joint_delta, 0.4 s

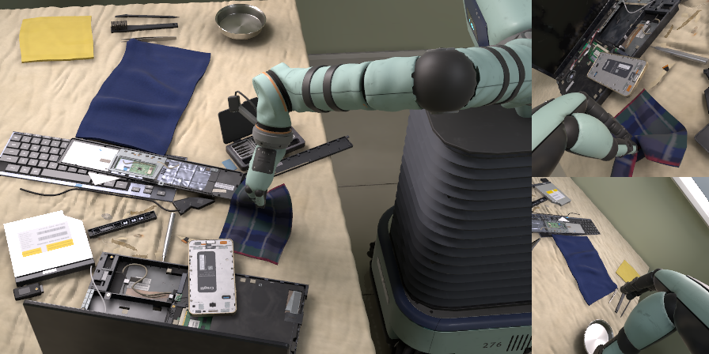R joints 128 77 -64 125 130 -116 117, 467 -145 291, 0 0 -100, 100 0 0, 81, tips 13 -10 103, 18 89 104, 3 90 105. L joints 133 67 -127 99 117 -84 147, 588 297 64, -8 -19 -98, -33 -92 21, 0, tips 13 -32 106, 14 -43 106, 5 -37 57. Torso joints 109. Camera 725 1306 1171, -10 -69 -72, -99 11 3

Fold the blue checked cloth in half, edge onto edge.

L435538527442500555393501t502482493i502516493m500500497
